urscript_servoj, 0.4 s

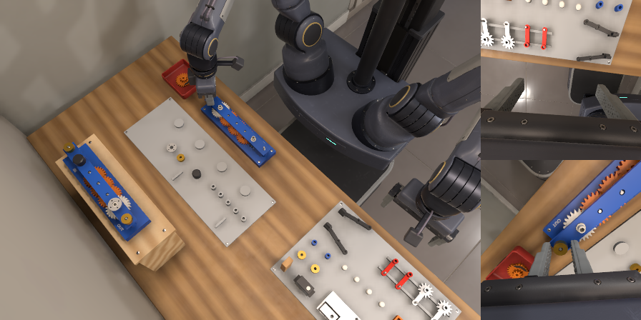R joints 9 9 15 110 -25 65 -122, 384 -242 69, 0 0 -100, 66 75 0, 30. L joints 11 -4 1 98 -20 83 -8, 342 354 170, 0 0 -100, 0 -100 0, 110. Torso joints 380. Base. Camera 723 279 990, -26 -32 -91, -71 70 -4
servoj([0.1547, 0.1512, 0.2536, 1.9235, -0.4276, 1.1391, -2.1337]) # right
rq_move(186) # right
servoj([0.1902, -0.0772, 0.0230, 1.7101, -0.3448, 1.4563, -0.1363]) # left
rq_move(0) # left
set_torso([0.380])
set_base([0.000, 0.000, 0.0000])

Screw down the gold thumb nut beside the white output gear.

servoj([0.1831, 0.1571, 0.2852, 1.9172, -0.4325, 1.1479, -2.5364]) # right
